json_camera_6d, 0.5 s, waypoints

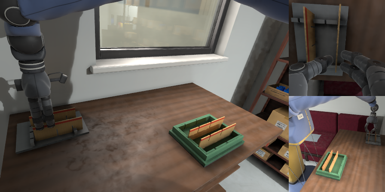R -335 82 542, -11 88 46, 53 44 -72, 15, tips 0 -20 177, 15 18 178, -15 18 178. Camera 447, 11 -88 -46
{"arm": {"position": [-0.335, 0.082, 0.542], "rotation": [0.841, -0.170, 0.514, 0.531, 0.444, -0.722], "gripper": 0.015, "thumb": [0.000, -0.020, 0.177], "index": [0.015, 0.018, 0.178], "middle": [-0.015, 0.018, 0.178]}}

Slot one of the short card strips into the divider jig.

{"arm": {"position": [-0.338, 0.100, 0.550], "rotation": [0.837, -0.172, 0.520, 0.537, 0.441, -0.719], "gripper": 0.015, "thumb": [0.000, -0.020, 0.177], "index": [0.015, 0.018, 0.178], "middle": [-0.015, 0.018, 0.178]}}
